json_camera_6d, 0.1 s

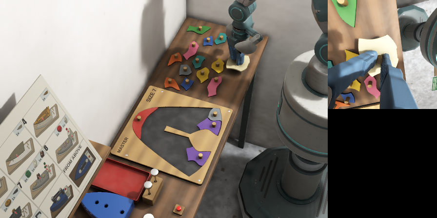R 291 -187 1780, 8 66 75, 59 58 -56, 13. Camera 1336, -5 -63 -78
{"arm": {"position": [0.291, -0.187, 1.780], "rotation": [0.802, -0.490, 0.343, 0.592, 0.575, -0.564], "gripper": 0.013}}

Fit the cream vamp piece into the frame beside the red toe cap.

{"arm": {"position": [0.263, -0.176, 1.772], "rotation": [0.802, -0.489, 0.344, 0.593, 0.575, -0.565], "gripper": 0.009}}
